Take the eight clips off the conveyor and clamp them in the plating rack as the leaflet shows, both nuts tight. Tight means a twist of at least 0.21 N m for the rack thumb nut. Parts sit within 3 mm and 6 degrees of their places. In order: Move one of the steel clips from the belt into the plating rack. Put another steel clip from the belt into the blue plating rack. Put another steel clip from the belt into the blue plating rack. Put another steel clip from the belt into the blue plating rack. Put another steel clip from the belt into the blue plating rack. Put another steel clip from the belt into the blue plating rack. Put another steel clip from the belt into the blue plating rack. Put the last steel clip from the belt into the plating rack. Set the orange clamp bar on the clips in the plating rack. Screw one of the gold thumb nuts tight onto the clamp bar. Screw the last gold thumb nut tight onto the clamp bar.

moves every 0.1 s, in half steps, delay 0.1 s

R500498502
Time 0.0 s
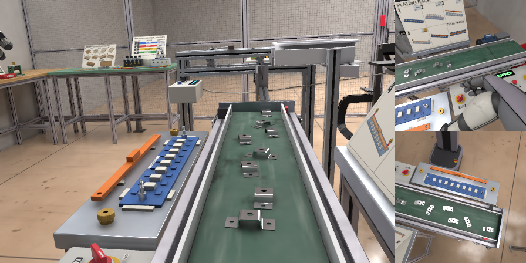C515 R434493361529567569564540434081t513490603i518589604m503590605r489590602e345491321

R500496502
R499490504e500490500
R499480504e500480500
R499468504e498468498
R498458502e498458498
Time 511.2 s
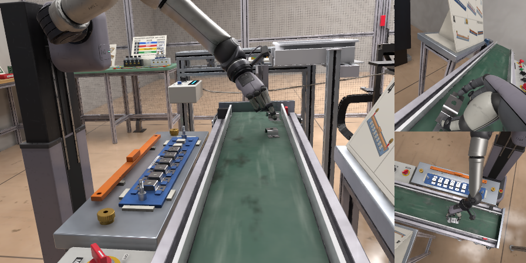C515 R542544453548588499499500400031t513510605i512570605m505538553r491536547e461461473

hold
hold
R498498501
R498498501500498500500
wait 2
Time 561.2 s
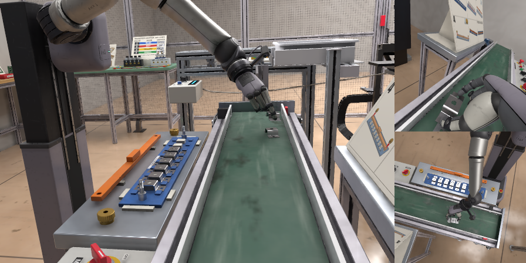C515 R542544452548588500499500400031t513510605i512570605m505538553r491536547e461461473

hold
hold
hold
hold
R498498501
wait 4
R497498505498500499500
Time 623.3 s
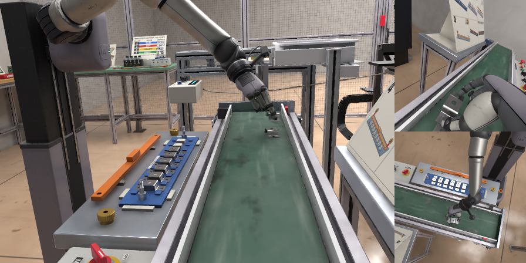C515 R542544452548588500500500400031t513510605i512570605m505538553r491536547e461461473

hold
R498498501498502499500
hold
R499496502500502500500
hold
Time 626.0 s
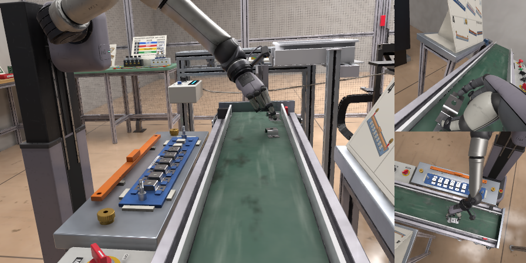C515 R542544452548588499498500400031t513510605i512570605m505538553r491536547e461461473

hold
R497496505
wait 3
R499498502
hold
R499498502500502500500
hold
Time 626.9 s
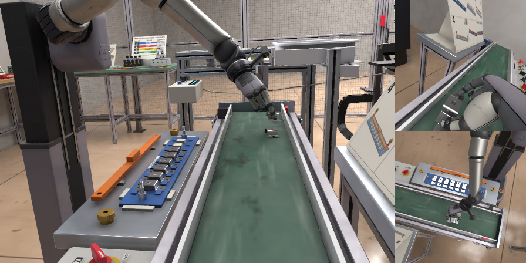C515 R542544452548588499499500400031t513510605i512570605m505538553r491536547e461461473

hold
hold
R499498502500498500500
hold
hold
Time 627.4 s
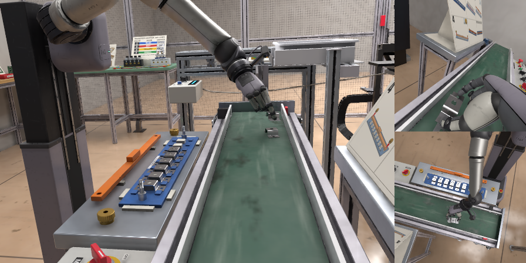C515 R542544453548588499498500400031t513510605i512570605m505538553r491536547e461461473

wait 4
R501498502500498500500
hold
hold
R498496501
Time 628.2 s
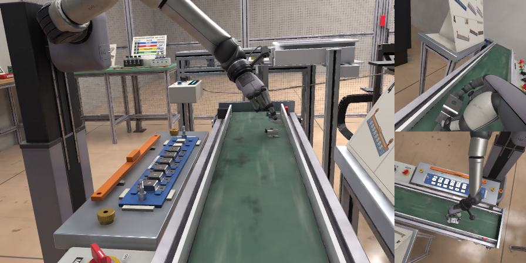C515 R542544452548588500499500400031t513510605i512570605m505538553r491536547e461462473

hold
hold
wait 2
R497498505499502498500
hold
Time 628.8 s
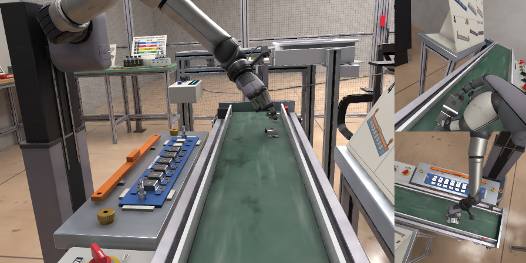C515 R542544452548588500499500400031t513510605i512570605m505538553r491536547e461461473

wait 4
R499496502
hold
hold
R499498502501496502500
R499498502499492502500
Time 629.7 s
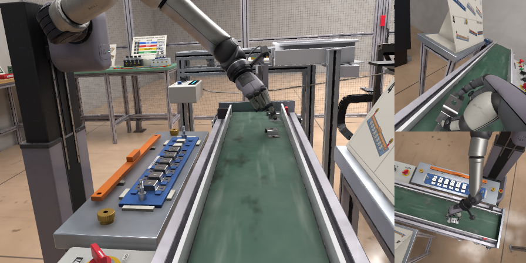C515 R542544452548587499499500400031t513510605i512570605m505538553r491536547e461461473

hold
hold
hold
R499494502500502500500
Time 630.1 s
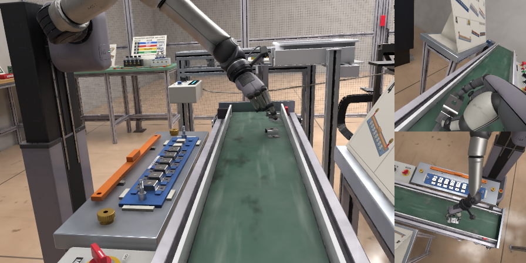C515 R542544453547588501502500400031t513510605i512570605m505538553r491536547e461461472

R499492502500506500500
R499494502499506498500
R499500502499506498500
hold
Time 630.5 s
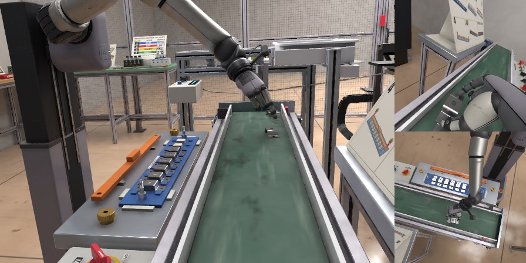C515 R542544452548588499499500400031t513510605i512570605m505538553r491536547e461461473

hold
hold
R497498503500498500500
hold
hold
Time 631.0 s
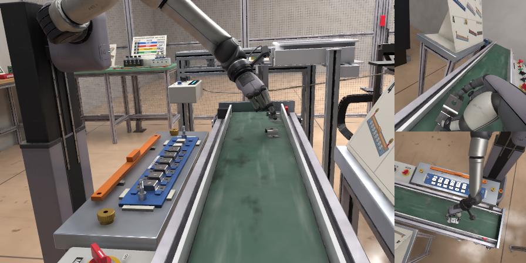C515 R542544452548588499499500400031t513510605i512570605m505538553r491536547e461461473

hold
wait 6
R501498502502500499500
hold
hold
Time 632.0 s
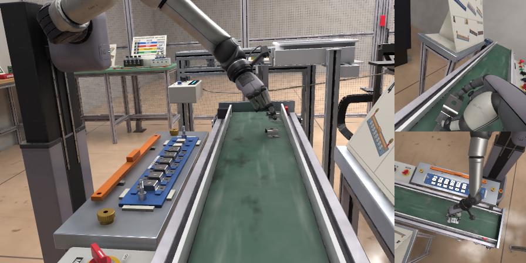C515 R542544452548588500499500400031t513510605i512570605m505538553r491536547e461461473

hold
hold
R497496503498500501500
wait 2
R499498502
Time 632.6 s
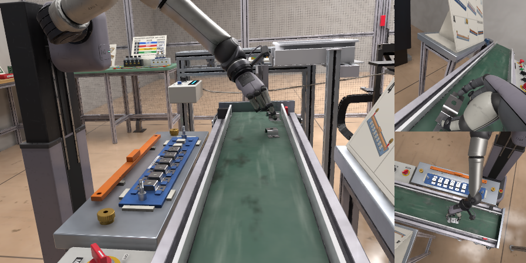C515 R542544452548588500499500400031t513510605i512570605m505538553r491536547e461461473

hold
hold
hold
R498498501500502500500
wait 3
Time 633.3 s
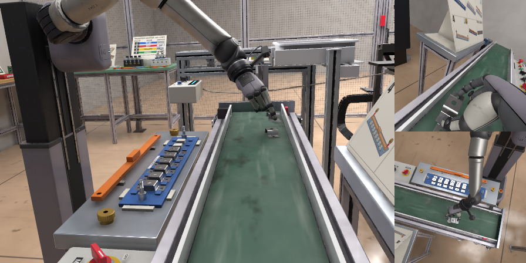C515 R542544452548588499498500400031t513510605i512570605m505538553r491536547e461462473

hold
R497496505499498498500
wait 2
R499498502
hold
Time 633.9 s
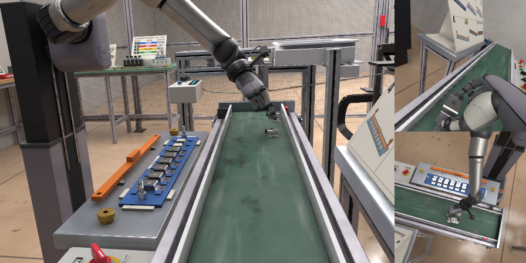C515 R542544452548588500499500400031t513510605i512570605m505538553r491536547e461461473

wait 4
R499498502499502502500
hold
hold
R499496502500502500500
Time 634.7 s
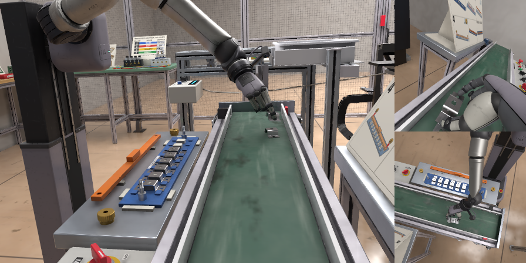C515 R542544452547588499498500400031t513510605i512570605m505538553r491536547e461462473

hold
hold
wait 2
R498498501499498498500
hold
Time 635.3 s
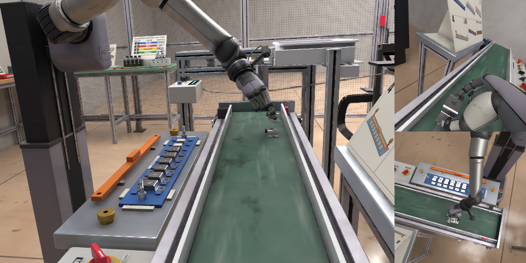C515 R542544452547588499498500400031t513510605i512570605m505538553r491536547e461462473

hold
hold
R497498505
hold
hold
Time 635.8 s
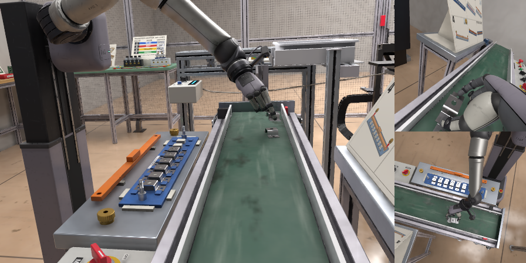C515 R542544452548588499498500400031t513510605i512570605m505538553r491536547e461461473

hold
R499496502500498500500
R501496502500496500500
hold
hold
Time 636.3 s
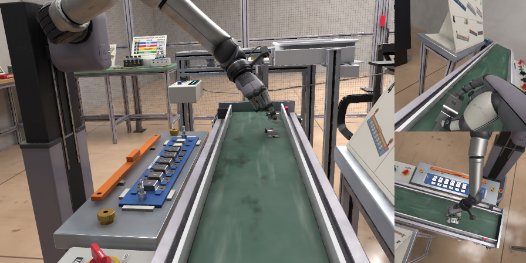C515 R542544452548588500499500400031t513510605i512570605m505538553r491536547e461461473

hold
R497498503500502500500
hold
hold
hold
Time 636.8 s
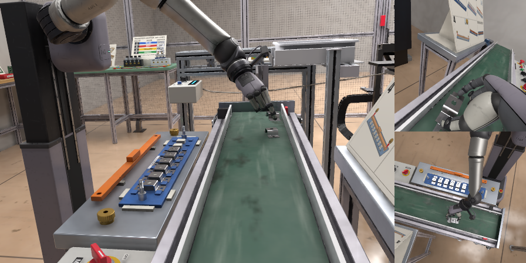C515 R542544452548588500499500400031t513510605i512570605m505538553r491536547e461461473

hold
hold
R499496504
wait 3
R498498501
hold
hold
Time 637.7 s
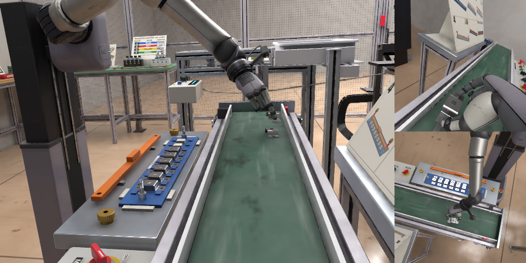C515 R542544453548588500499500400031t513510605i512570605m505538553r491536547e461461473

hold
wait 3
R499496502500502500500
hold
hold
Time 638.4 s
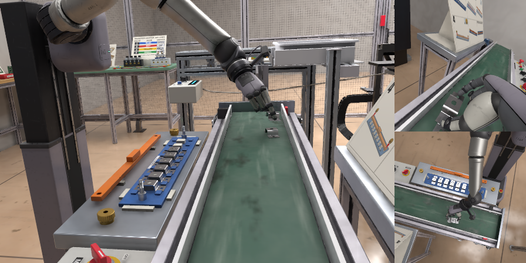C515 R542544452548588499499500400031t513510605i512570605m505538553r491536547e461461473

hold
hold
R499498502498498499500
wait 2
R499498502500500500500
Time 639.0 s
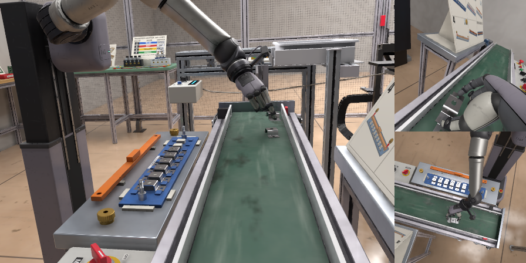C515 R542544452548588499499499400031t513510605i512570605m505538553r491536547e461461473

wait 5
R498496501
hold
hold
hold
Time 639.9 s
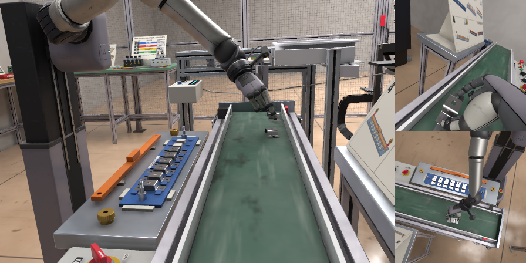C515 R542544452548588499499499400031t513510605i512570605m505538553r491536547e461461473

R499498502502502499500
hold
hold
hold
R497498505498502501500
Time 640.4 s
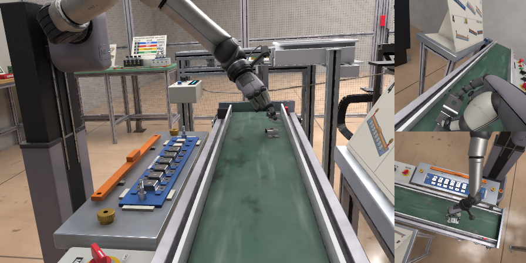C515 R542544452548588500498500400031t513510605i512570605m505538553r491536547e461461473

hold
hold
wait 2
R499496502500498500500
R499496502500496500500
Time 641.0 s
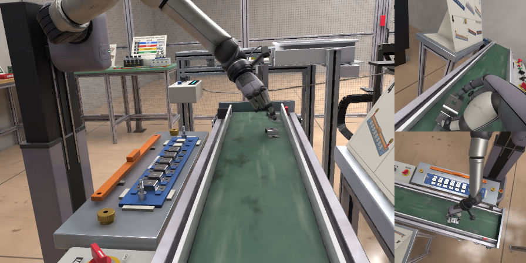C515 R542544452548588499497500400031t513510605i512570605m505538553r491536547e461462473

hold
hold
hold
hold
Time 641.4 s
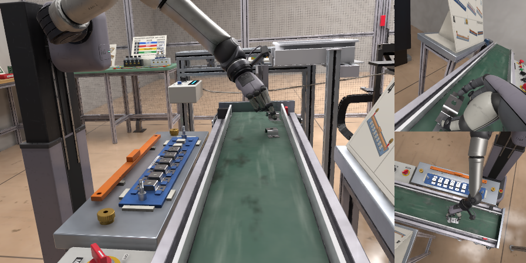C515 R542544452548588499499500400031t513510605i512570605m505538553r491536547e461461473

R499498502500502500500
hold
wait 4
R499498502500498500500
hold
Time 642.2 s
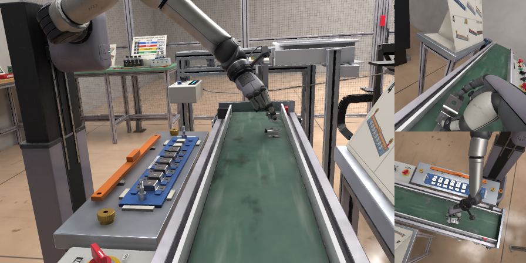C515 R542544452548588499498500400031t513510605i512570605m505538553r491536547e461461473

hold
hold
R499496502
hold
R499496502499502498500
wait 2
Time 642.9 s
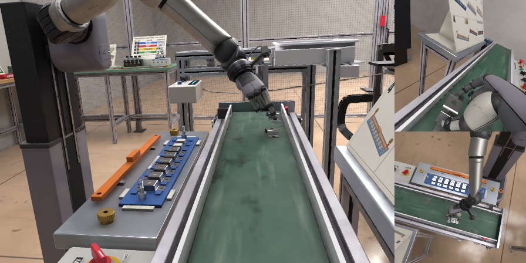C515 R542544452548588500499500400031t513510605i512570605m505538553r491536547e461461473

hold
R497498503500498500500
hold
hold
hold
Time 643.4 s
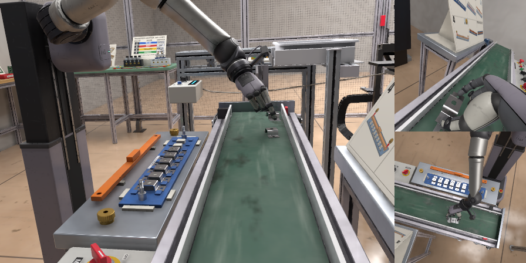C515 R542544452548588500499500400031t513510605i512570605m505538553r491536547e461461473

hold
R501498502498502501500
hold
R499498502
hold
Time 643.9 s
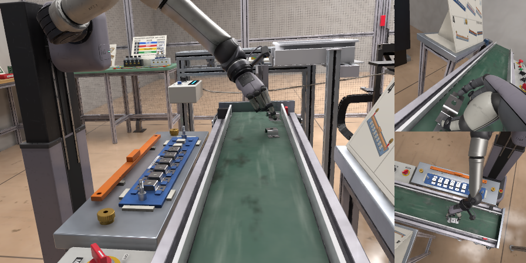C515 R542544452548588499498499400031t513510605i512570605m505538553r491536547e461462473

hold
hold
R499496502500502500500
hold
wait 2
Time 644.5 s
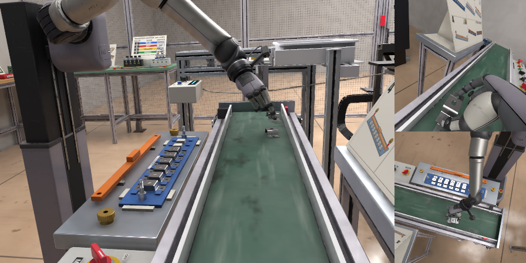C515 R542544452548588498498500400031t513510605i512570605m505538553r491536547e461461473

R499498502500498500500
R499498502500496500500
hold
hold
hold
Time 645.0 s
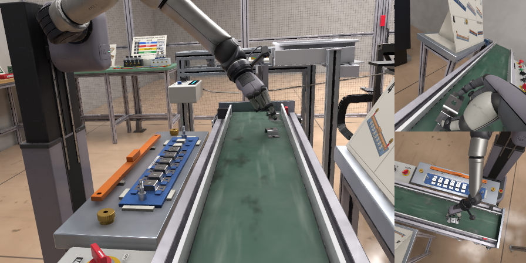C515 R542544452548588499499500400031t513510605i512570605m505538553r491536547e461461473

hold
R499498502500502500500
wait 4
R499496502500498500500
hold
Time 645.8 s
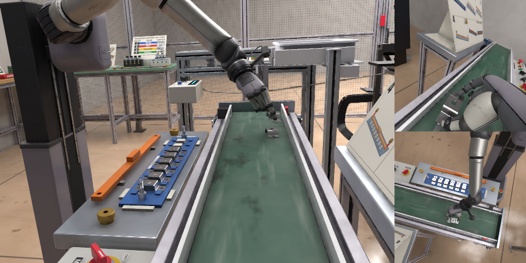C515 R542544452548588499498500400031t513510605i512570605m505538553r491536547e461462473

hold
hold
R497498503499498498500
R497498503499494498500
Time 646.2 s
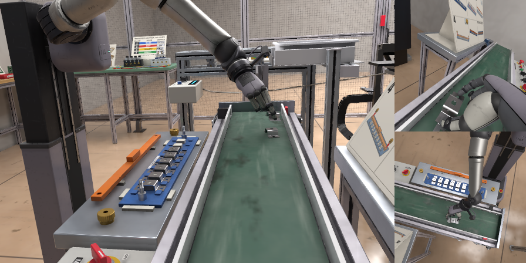C515 R542544452548588500499500400031t513510605i512570605m505538553r491536547e461461473

hold
hold
hold
R499498502500502500500
R499498502500506500500
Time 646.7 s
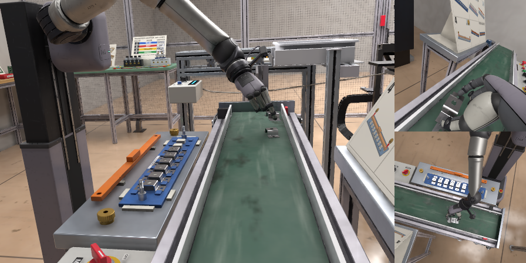C515 R542544452548588501502500400031t513510605i512570605m505538553r491536547e461461472

hold
hold
hold
R499496504500496500500
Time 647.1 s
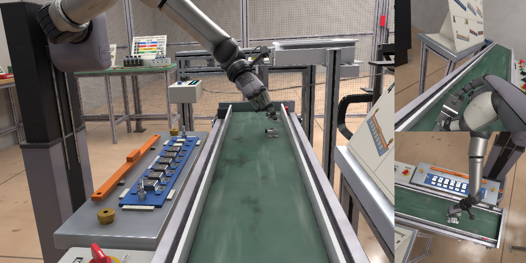C515 R542544452548588500499500400031t513510605i512570605m505538553r491536547e461461473

R499496504500494500500
hold
hold
R499498502500498500500
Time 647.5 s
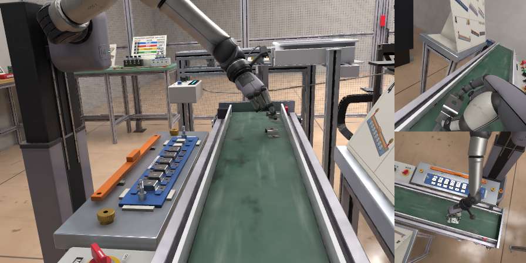C515 R542544453548588501502500400031t513510605i512570605m505538553r491536547e461461472

hold
hold
R499496502500504500500
R499496502500508500500
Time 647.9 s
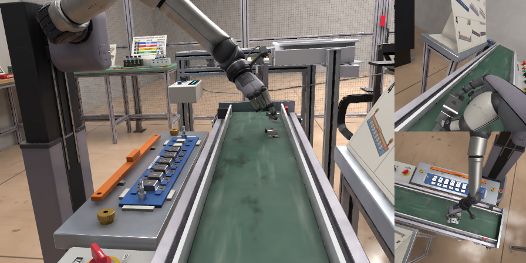C515 R542544453548588501503500400031t513510605i512570605m505538553r491536547e460461472

hold
hold
hold
R498498501498502501500
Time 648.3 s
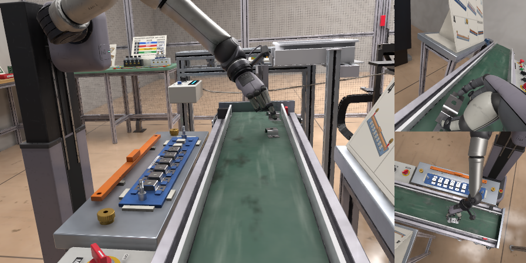C515 R542544453548588500499500400031t513510605i512570605m505538553r491536547e461461473

hold
hold
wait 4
R498498501
R498498501501498498500
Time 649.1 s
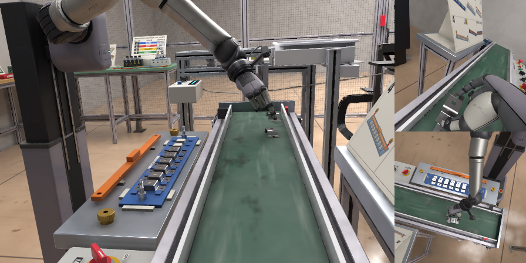C515 R542544452548588499498500400031t513510605i512570605m505538553r491536547e461462473

hold
hold
hold
R497496505498498501500
hold
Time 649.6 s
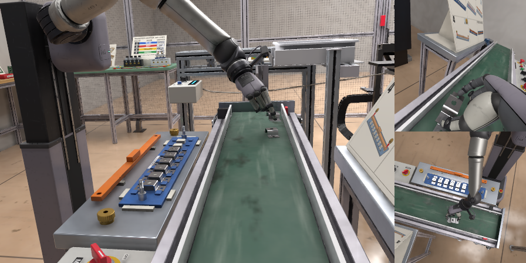C515 R542544452548587500499500400031t513510605i512570605m505538553r491536547e461461473

hold
hold
hold
R499498502501500502500
hold
